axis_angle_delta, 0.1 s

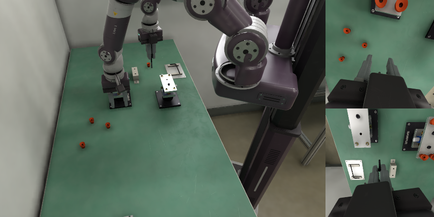R 441 -60 1002, 0 0 -100, 76 65 0, 9. L 464 219 946, 0 0 -100, -86 -51 0, 40. Base. Camera 74 808 1554, 25 -69 -68, -94 -34 -1

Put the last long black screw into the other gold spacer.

right position: -1.7 0.7 0.1; rotation: 0.00 0.01 1.00 9.5; gripper: 0.0
left position: 0.0 0.0 0.0
base: 0.0 0.0 0.0
